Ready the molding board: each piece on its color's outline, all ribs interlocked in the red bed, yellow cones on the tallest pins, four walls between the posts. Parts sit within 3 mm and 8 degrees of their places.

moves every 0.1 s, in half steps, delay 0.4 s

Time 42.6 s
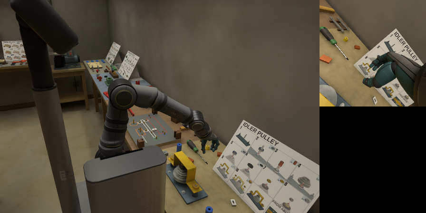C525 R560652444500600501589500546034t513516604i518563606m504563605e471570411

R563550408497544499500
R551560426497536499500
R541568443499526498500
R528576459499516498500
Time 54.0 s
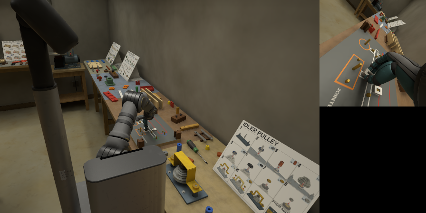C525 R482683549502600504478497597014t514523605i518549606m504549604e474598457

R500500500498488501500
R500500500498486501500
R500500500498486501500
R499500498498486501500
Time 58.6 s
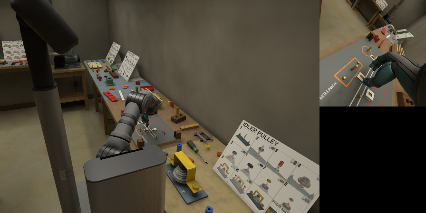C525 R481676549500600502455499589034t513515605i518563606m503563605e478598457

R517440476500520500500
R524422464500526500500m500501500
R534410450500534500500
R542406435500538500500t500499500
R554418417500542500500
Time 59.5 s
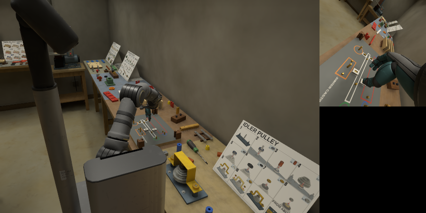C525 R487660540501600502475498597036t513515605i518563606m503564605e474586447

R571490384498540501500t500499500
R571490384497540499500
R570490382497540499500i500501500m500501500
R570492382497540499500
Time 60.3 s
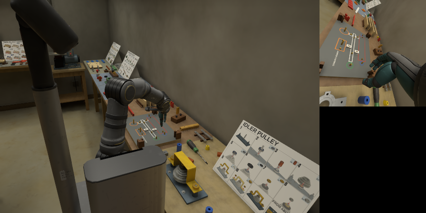C525 R509651506501600502520498598038t513514605i518565606m503565605e467571421

R572492385497540499500t500499500
R572490385497540499500
R571490384500540500500
R569490385500540500500
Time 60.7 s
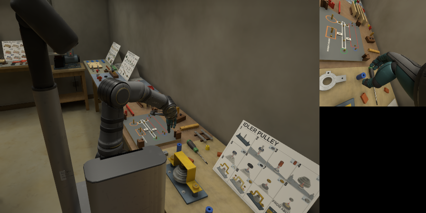C525 R520649487501600502539498592040t513513605i518565606m503566605e464569411

R568490383500540500500t500499500i500501500m500501500
R565492383497540499500
R563492379497540499500
R557494378497540499500
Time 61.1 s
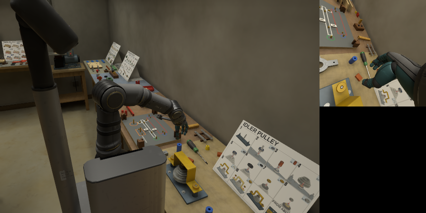C525 R531648469501600501558498581041t513513605i518566606m503566605e461569404

R551496376498540501500t500499500i500501500
R542500374498540501500
R536502371498540501500m500501500
R529504369497540499500
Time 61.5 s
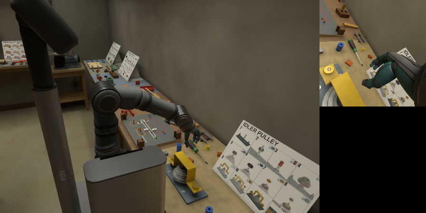C525 R541647451501600501574499567042t513512605i518567606m503567605e459569400

R526504368499540498500t500499500i500501500
R523506368499540498500
R523510370498540501500m500501500
R520524380498540501500
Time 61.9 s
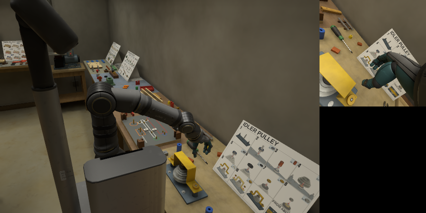C525 R548647431500600501587499550043t513511605i518567606m503567605e457569398

R517538394498538501500
R512554414
R508566434
R504578453497506499500
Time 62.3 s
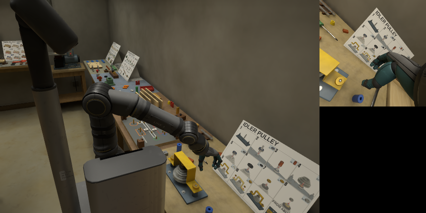C525 R551648410501600500595499530045t513511605i518568606m503568605e455570397

R502582467
R500582478e576508555
R497578485
R498566489
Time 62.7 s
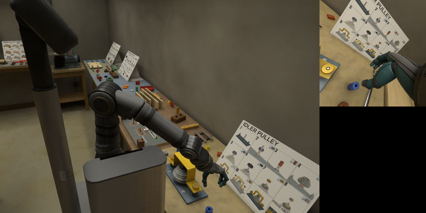C525 R553656397500600501599500517045t513511605i518568606m503569605e460569399

R495552493
R498530497
hold
hold
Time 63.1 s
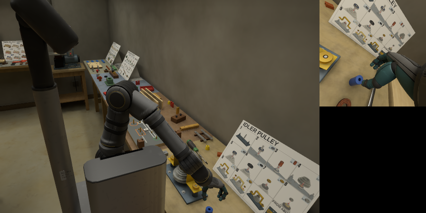C525 R553669393500600499599500516045t513511605i518568606m503569605e472570407

R499500503
hold
hold
hold
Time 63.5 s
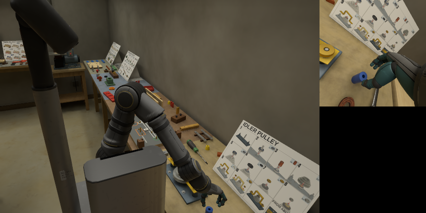C525 R553674392500600499599500516045t513511605i518568606m503569605e478572409

hold
R499498503
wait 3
R498508504
R495518503
R495528503
R495534503
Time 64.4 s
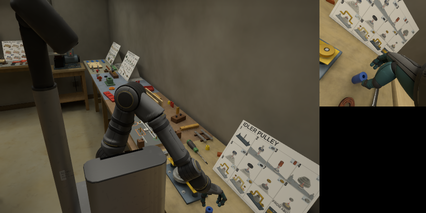C525 R553674392500600499599500516045t513511605i518568606m503569605e478572409

R497536502
R497536502
R498532501
R498526501
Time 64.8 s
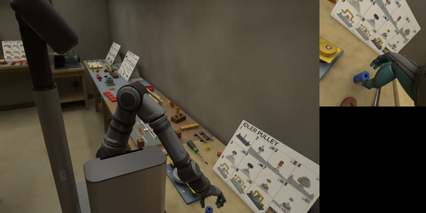C525 R552677392500600499599500516045t513511605i518568606m503569605e479572410

hold
R498508501
R498502501
Rt500503500i500497500m500497500
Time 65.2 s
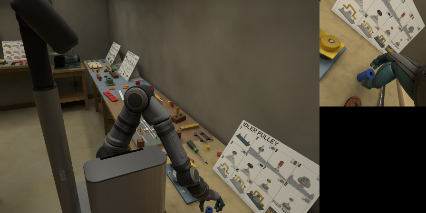C525 R552682392500600499599500516045t513511605i518568606m503569605e485575413

Rt500505500i500495500m500495500
Rm500495500
Rt500505500i500494500m500495500
Rt500504500i500494500m500495500
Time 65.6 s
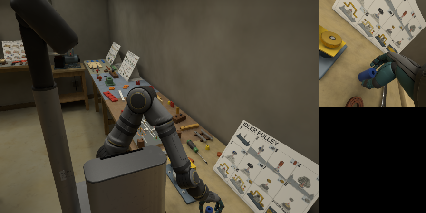C525 R552684392500600499599500516045t513511605i518568606m503569605e487576414

Rt500504500i500494500m500495500
Rt500504500i500494500m500495500
Rt500505500i500494500m500495500
Rt500505500i500494500m500495500
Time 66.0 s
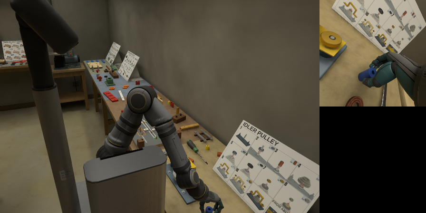C525 R552684392500600499599500516035t513515605i518563606m503564605e487576414

Rt500501500m500495500
Rt500502499i500497499m500499499
Rt500507498i500495498m500499499
Rt501512497i499494498m500499499
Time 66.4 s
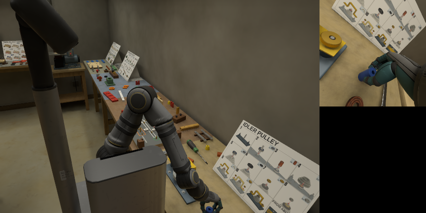C525 R552684392500600499599500516024t513520605i518556606m503557605e487576414

hold
Rt501510498m500498499
Rm500497499
Ri500493498
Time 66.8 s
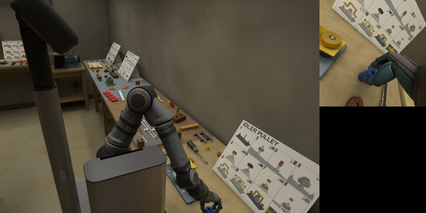C525 R552684392500600499599500516022t513520605i518554605m503556605e487576414

hold
R499486503
R501472504
R500448507
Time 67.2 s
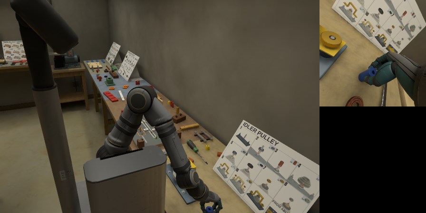C525 R552684392500600499599500516021t513521604i517554606m503556605e487576414

R501428509
R502408511
R504394509
R505386511
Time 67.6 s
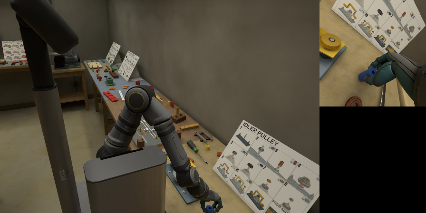C525 R552683392500600499599500516021t513521604i518554606m503556605e485575413

R503384512
R500384522500500500500
R497384538500498500500
R492396563498492501500
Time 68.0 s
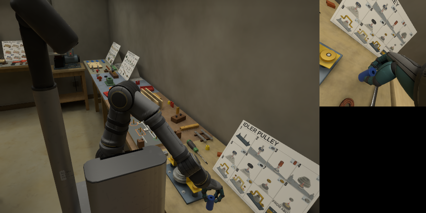C525 R552668394500600500599500516021t513521604i518554606m503556605e473570407

R488414588497484499500
R482440612497476499500e467504501
R479464626500472500500
R477480632500470500500
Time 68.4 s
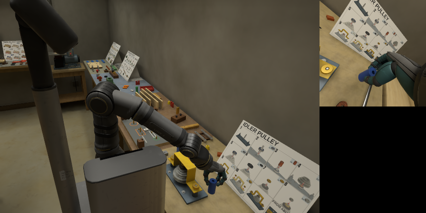C525 R553650398501600500598499517021t513521604i518554606m503556605e459569398

R473490635501470502500
R472494636500470500500
R469496635501472502500
R467498636500472500500
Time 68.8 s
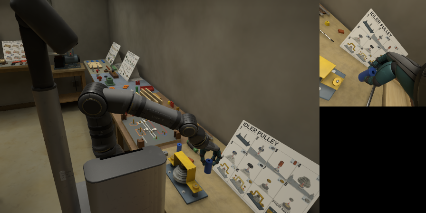C525 R551641412501600499596499527021t513521604i518554606m503556605e452570397

R464502636501472502500
R463506634502472499500
R461510634502472499500
R459516632502470499500
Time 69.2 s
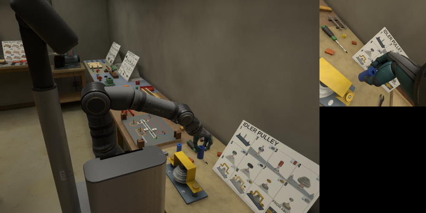C525 R546640435501600499590500543021t513521604i518554606m503556605e452570398

R457520631501470502500
R456520630501470502500
R456520630501472502500
R454518628502472499500
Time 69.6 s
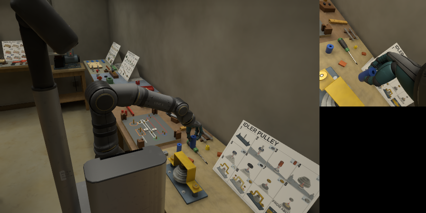C525 R541640453501600499584499555021t513521604i518554606m503556605e456569401

R454518628502472499500
R454520628502472499500
R453520629500472500500
R453520629500472500500
